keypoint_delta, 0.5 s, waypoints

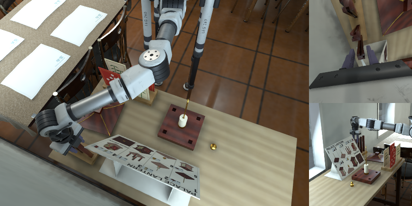R -322 744 224, 0 100 0, 44 0 90, 36. Base. Camera 929, -2 88 48, 100 3 0

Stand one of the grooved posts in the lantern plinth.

R501500499515500533483500469
